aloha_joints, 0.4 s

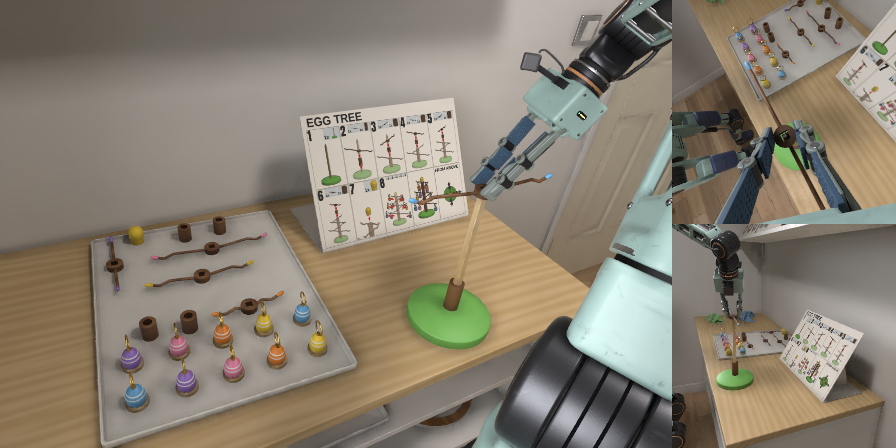R joints 68 30 26 89 16 80 -121, 412 -261 1067, 15 51 -84, 95 -31 -1, 30. Torso joints 355. Base. Camera -60 279 1424, 72 -41 -57, -45 -89 7
[1.195, 0.528, 0.451, 1.547, 0.277, 1.393, -2.113, 0.22, 0.355, 0.000, 0.000, 0.000]

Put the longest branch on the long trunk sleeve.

[1.194, 0.537, 0.449, 1.562, 0.275, 1.369, -2.120, 0.14, 0.355, 0.000, 0.000, 0.000]
